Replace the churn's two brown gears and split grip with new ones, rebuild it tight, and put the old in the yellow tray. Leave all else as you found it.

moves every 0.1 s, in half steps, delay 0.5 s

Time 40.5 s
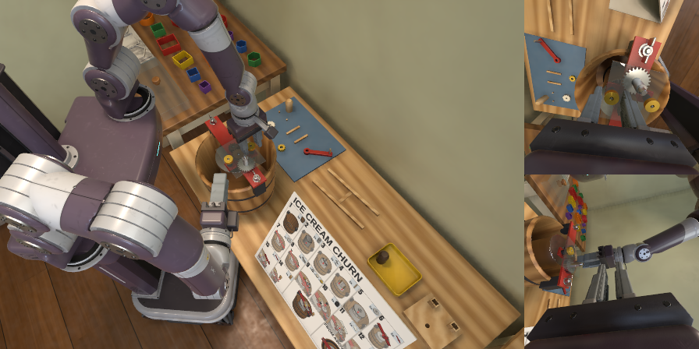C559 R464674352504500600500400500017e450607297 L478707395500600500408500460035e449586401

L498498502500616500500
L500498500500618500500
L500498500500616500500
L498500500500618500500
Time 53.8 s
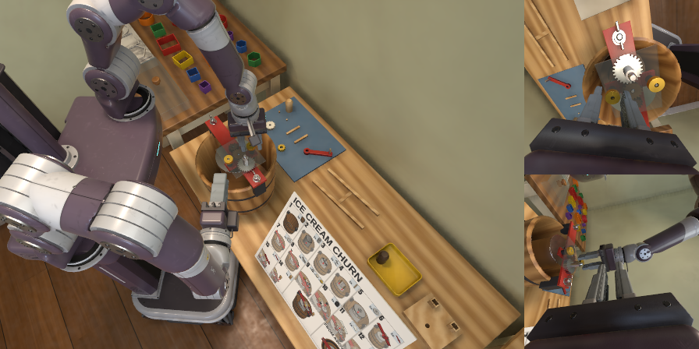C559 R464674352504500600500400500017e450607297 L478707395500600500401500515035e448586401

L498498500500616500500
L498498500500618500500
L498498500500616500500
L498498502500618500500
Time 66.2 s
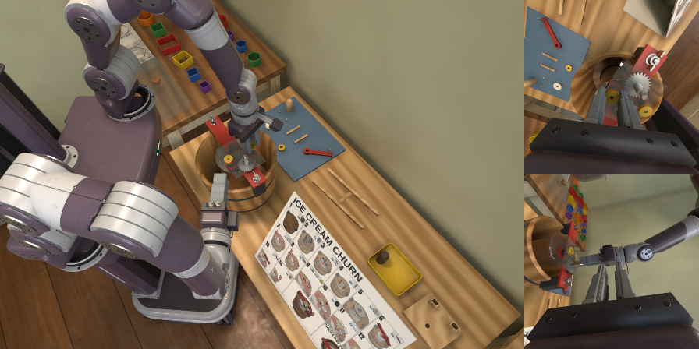C559 R464674352504500600500400500017e449607298 L478705396500600500435500424024e446586401

L500478500
L506458501500504498500
L530460516500518500500
L557480531500534500500
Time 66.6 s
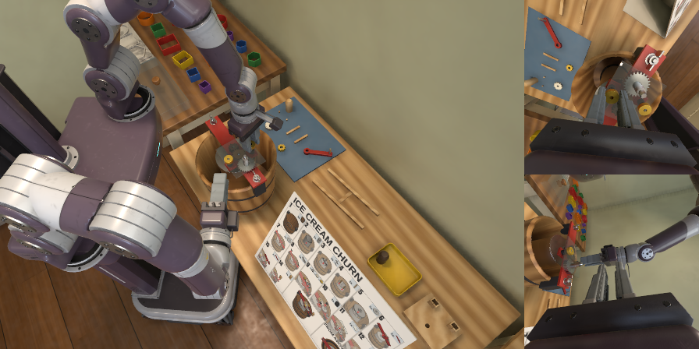C559 R464674352504500600500400500017e449607298 L478705396499600500436500424024e446586401

L584514540500550500500
L598548544500562500500
L592580541500566498500
L579600537501566496500
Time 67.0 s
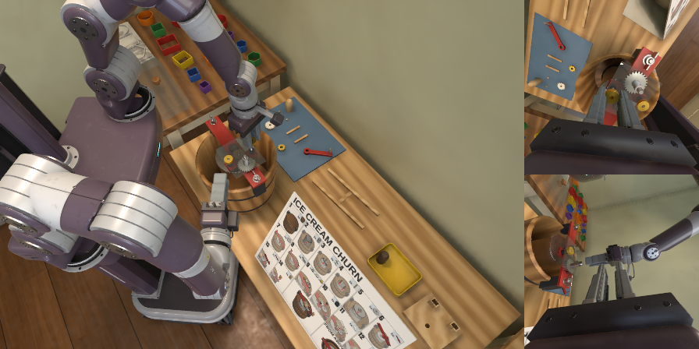C559 R464674352504500600500400500017e449607297 L481699397500600500431500427024e443582403

L566614530501566496500
L558622527501566496500
L548626525501566496500
L540626524501566496500
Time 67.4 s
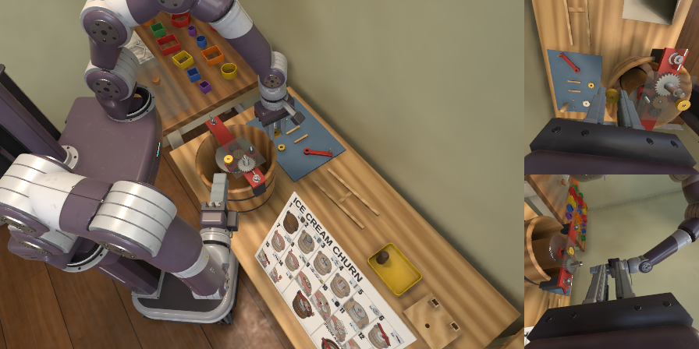C559 R464674352505500600500400500017e449607297 L500708405498600499407498463024e459595407

L529620519501558496500
L520604516501544496500
L508582510500528498500
L503562505500514498500
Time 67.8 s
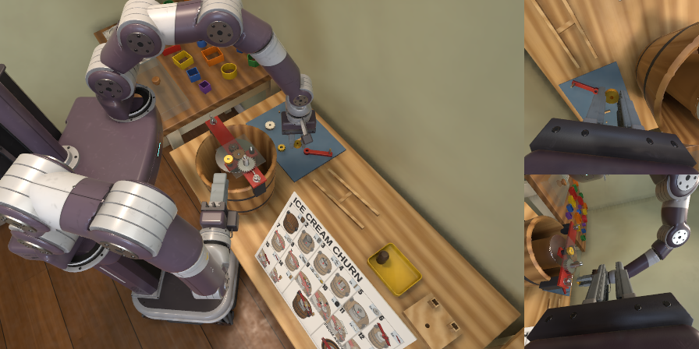C559 R464674352505500600500400500017e449606297 L514734411499600500401499511024e473620411

L500546502500506498500
L498536502
L498532502
L498526500
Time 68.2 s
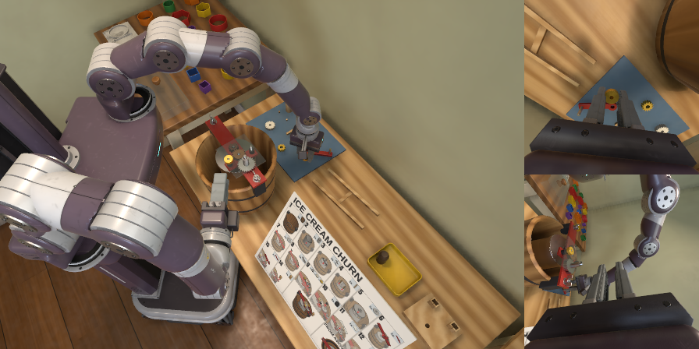C559 R464674353505500600500400500017e449606297 L519756415499600500410499543024e478642413

L498514500
hold
hold
hold
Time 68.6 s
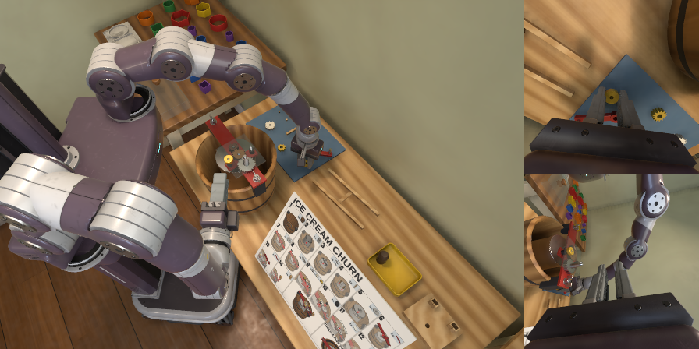C559 R464674352504500600500400500017e449606297 L519766415499600500411499545024e478652413

L498502500500500500514
hold
L498500500
hold
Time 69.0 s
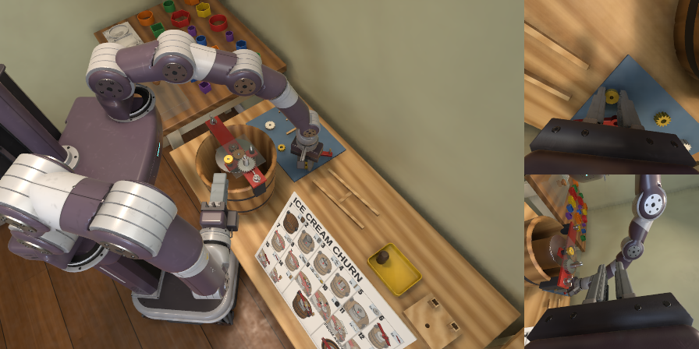C559 R464674352504500600500400500017e449607297 L519767415500600500411500545024e478654413

L498494500
L498478500
L498456500
L498440498500506500500
L495428495500516500505
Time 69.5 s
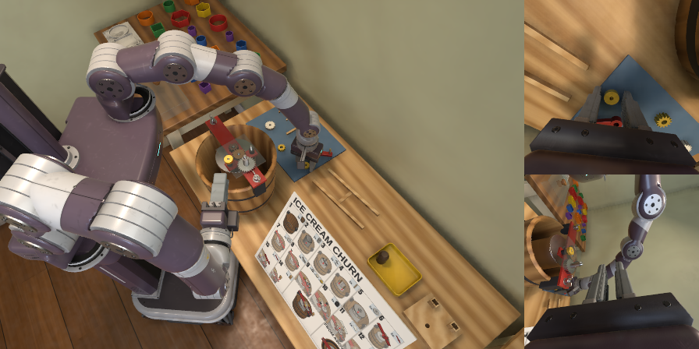C559 R464674352504500600500400500017e449607298 L519768415500600500411499545038e478654413

L487412492500542500500
L478400488500572502497
L470400484500596502500
L464406483500610502500
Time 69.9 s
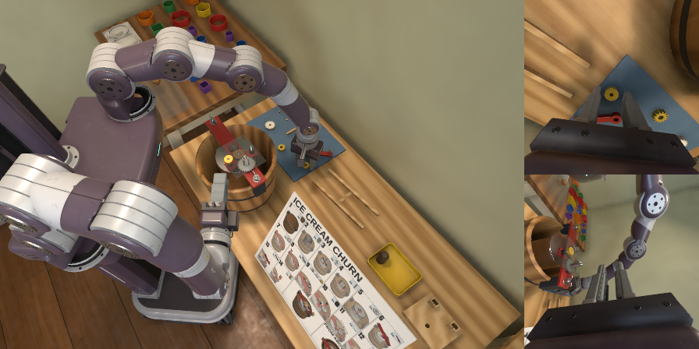C559 R464674353504500600500400500017e449607297 L519761415500600500411500546038e478646413

L460410483502614502500
L461412481502614502500
L457414478501612504500
L455414480499612504500
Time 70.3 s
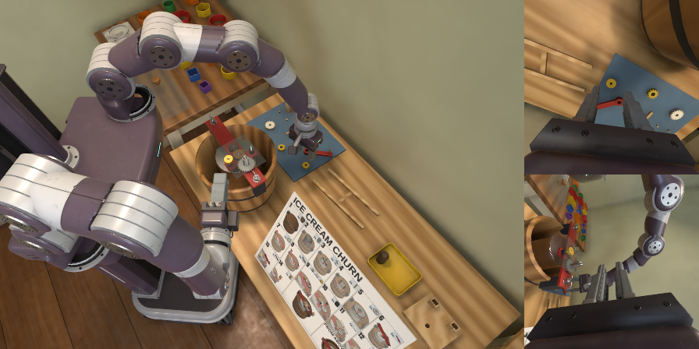C559 R464674352504500600500400500017e449607298 L516743413501600500435500576040e475625412

L451418479500612502500
L449422477500612502500
L443428476502612502500
L438434472502614502500
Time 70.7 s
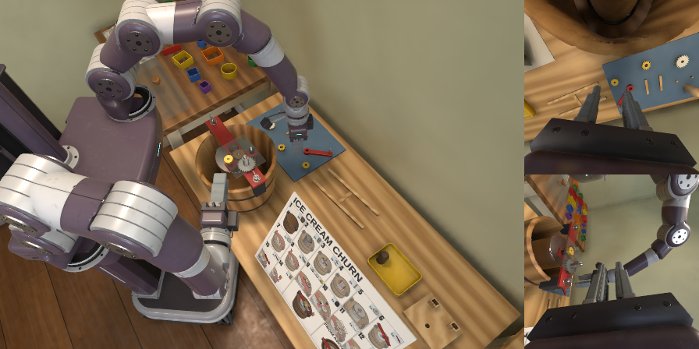C559 R464674352504500600500400500017e449607297 L508723409501600500514499599040e467606409

L434442470500614502500
L435452468500612502500
L433460467502612502500
L431468465502612502500
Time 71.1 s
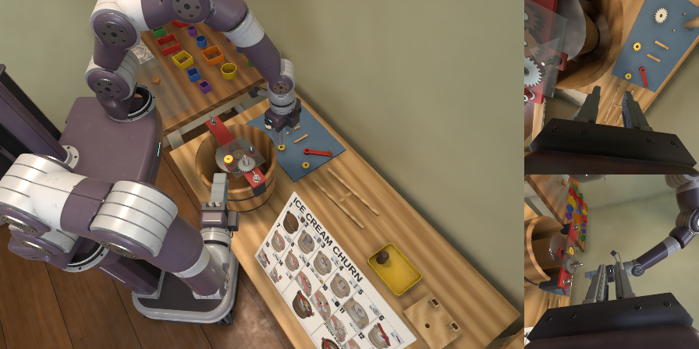C559 R464674352504500600500400500017e449607297 L498706405501600500582499557040e455591406

L430478463500614502500
L428492462500612502500
L430512463500602502500
L435528464500592502500
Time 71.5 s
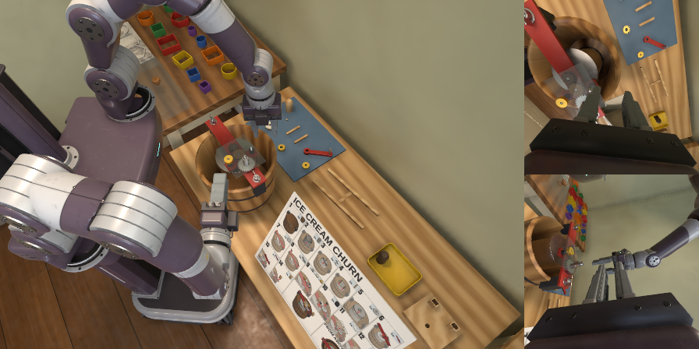C559 R464674352504500600500400500017e449607298 L485695398501600500597499476040e441581403

L454532475500560502500
L472530485498530502500
L487518494498510502500
hold
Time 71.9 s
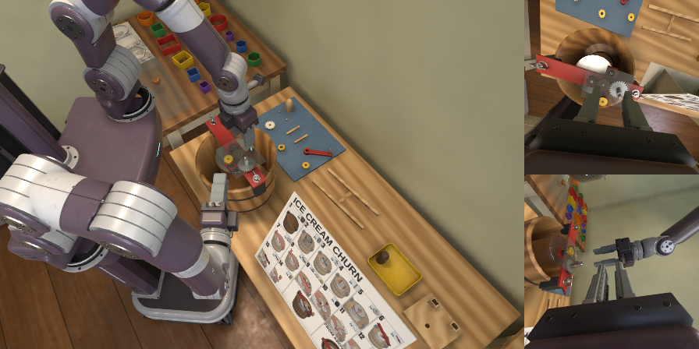C559 R464674352504500600500400500017e449607298 L470692390501600501548500412040e431577400

hold
hold
hold
R498496502e493500503 Le496502501
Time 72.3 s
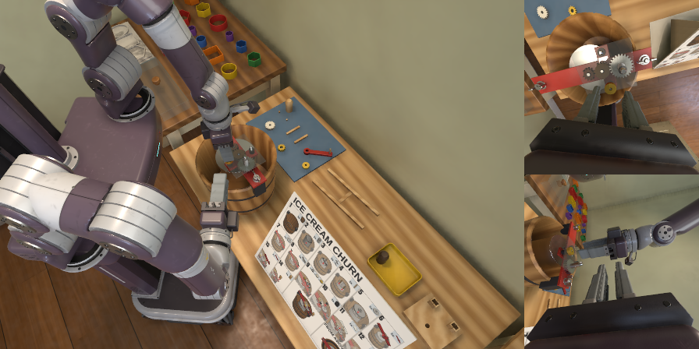C559 R464674352504500600500400500017e449607298 L462698385500600500512500401040e433579397

Re487502504 Le487508506
R498498502e485504505 Le480512509
Re487504504 Le480514509
R498500500e491504503 Le487510506
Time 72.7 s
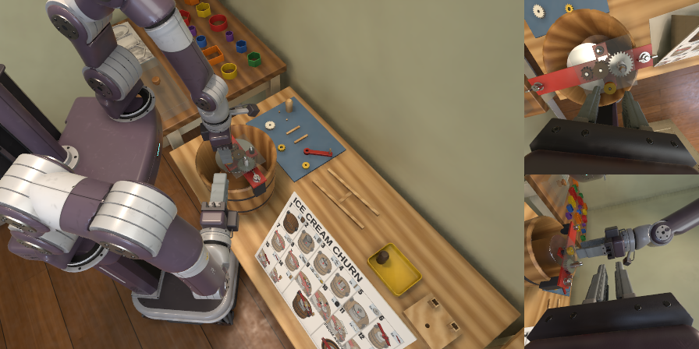C559 R464674352504500600500400500017e449607298 L462699385500600500512500401040e433579397

R498500500e496504501 Le495506503
Re502500500
Re502500500 Le500502500
hold
